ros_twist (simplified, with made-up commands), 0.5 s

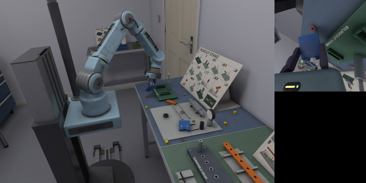R 441 185 62, -29 -29 -91, 71 57 -40, 55. Base. Camera 165 -891 611, 13 88 -46, 98 -19 -8

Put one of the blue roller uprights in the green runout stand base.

twist: {linear: {x: 0.134, y: 0.105, z: 0.034}, angular: {x: -0.81, y: -0.81, z: -0.70}}
gripper: {position: 0.044}
cmd_vel: {linear: {x: 0.000, y: 0.000}, angular: {z: 0.000}}
